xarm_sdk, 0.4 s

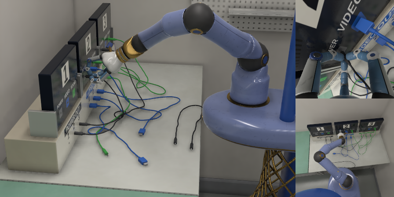R 670 -4 969, 81 1 -59, -59 0 -81, 8, tips 0 -10 131, 11 6 132, -12 5 132. Base. Camera 265 1606 1645, 10 -90 -42, -99 -11 1
arm.set_servo_cartesian([670.3, -4.3, 969.3, -126.0, 0.1, -89.6])
arm.set_gripper_position(47)
arm.move_thumb(0.0, -10.4, 130.6)
arm.move_index(10.9, 6.0, 131.7)
arm.move_middle(-11.7, 5.4, 131.7)
base.move(0.0, 0.0, 0.0)

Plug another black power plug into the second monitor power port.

arm.set_servo_cartesian([682.3, -4.0, 970.4, -120.9, -0.4, -89.2])
arm.set_gripper_position(0)
arm.move_thumb(0.0, -7.6, 130.1)
arm.move_index(-10.7, -2.1, 112.3)
arm.move_middle(10.5, -1.1, 112.3)
base.move(0.2, 0.1, 0.0)
